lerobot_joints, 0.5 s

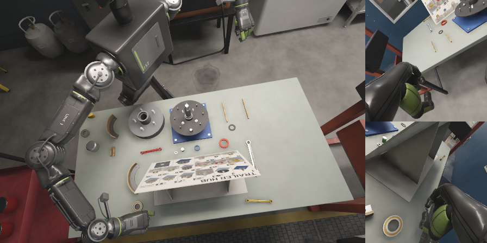R joints 50 85 -69 69 132 -59 -77, 404 -546 920, -1 1 -100, 71 70 0, 2, tips 17 34 106, 18 58 108, 7 45 62, -10 43 56, -22 41 51. L joints 54 111 -68 122 118 -42 -41, 318 401 1015, 1 1 -100, -76 65 0, 8, tips 18 -30 106, 18 -63 108, 7 -43 74, -10 -40 66, -22 -39 60. Torso joints 474. Base. Camera 585 -362 1761, -31 27 -91, 82 56 -11
{"right_j1.pos": 50.1, "right_j2.pos": 84.7, "right_j3.pos": -68.5, "right_j4.pos": 69.5, "right_j5.pos": 131.6, "right_j6.pos": -58.9, "right_j7.pos": -77.5, "right_grip.pos": 2, "right_thumb_x.pos": 17.3, "right_thumb_y.pos": 34.1, "right_thumb_z.pos": 106.1, "right_index_x.pos": 18.3, "right_index_y.pos": 58.0, "right_index_z.pos": 107.8, "right_middle_x.pos": 6.5, "right_middle_y.pos": 44.9, "right_middle_z.pos": 62.3, "right_ring_x.pos": -9.7, "right_ring_y.pos": 42.9, "right_ring_z.pos": 56.0, "right_little_x.pos": -21.6, "right_little_y.pos": 40.9, "right_little_z.pos": 51.2, "left_j1.pos": 53.9, "left_j2.pos": 110.7, "left_j3.pos": -68.0, "left_j4.pos": 121.7, "left_j5.pos": 117.9, "left_j6.pos": -42.0, "left_j7.pos": -41.1, "left_grip.pos": 8, "left_thumb_x.pos": 17.7, "left_thumb_y.pos": -30.5, "left_thumb_z.pos": 106.4, "left_index_x.pos": 17.7, "left_index_y.pos": -63.3, "left_index_z.pos": 107.9, "left_middle_x.pos": 6.6, "left_middle_y.pos": -43.2, "left_middle_z.pos": 73.7, "left_ring_x.pos": -9.8, "left_ring_y.pos": -39.8, "left_ring_z.pos": 66.4, "left_little_x.pos": -21.6, "left_little_y.pos": -38.9, "left_little_z.pos": 59.8, "t1.pos": 473.6, "forward.pos": 0.0, "left.pos": 0.0, "turn_left.pos": 0.0}

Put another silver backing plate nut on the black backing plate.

{"right_j1.pos": 50.5, "right_j2.pos": 84.9, "right_j3.pos": -68.2, "right_j4.pos": 69.9, "right_j5.pos": 131.2, "right_j6.pos": -59.4, "right_j7.pos": -76.7, "right_grip.pos": 0, "right_thumb_x.pos": 17.8, "right_thumb_y.pos": 40.0, "right_thumb_z.pos": 103.5, "right_index_x.pos": 19.6, "right_index_y.pos": 52.4, "right_index_z.pos": 105.1, "right_middle_x.pos": 6.5, "right_middle_y.pos": 44.9, "right_middle_z.pos": 62.2, "right_ring_x.pos": -9.9, "right_ring_y.pos": 42.3, "right_ring_z.pos": 55.8, "right_little_x.pos": -21.2, "right_little_y.pos": 41.0, "right_little_z.pos": 51.2, "left_j1.pos": 53.9, "left_j2.pos": 110.7, "left_j3.pos": -68.0, "left_j4.pos": 121.7, "left_j5.pos": 118.0, "left_j6.pos": -41.9, "left_j7.pos": -41.1, "left_grip.pos": 8, "left_thumb_x.pos": 17.7, "left_thumb_y.pos": -30.6, "left_thumb_z.pos": 106.3, "left_index_x.pos": 18.1, "left_index_y.pos": -62.5, "left_index_z.pos": 107.4, "left_middle_x.pos": 6.6, "left_middle_y.pos": -43.2, "left_middle_z.pos": 73.8, "left_ring_x.pos": -10.0, "left_ring_y.pos": -39.9, "left_ring_z.pos": 66.2, "left_little_x.pos": -21.1, "left_little_y.pos": -38.9, "left_little_z.pos": 59.1, "t1.pos": 473.6, "forward.pos": 0.0, "left.pos": 0.0, "turn_left.pos": 0.0}
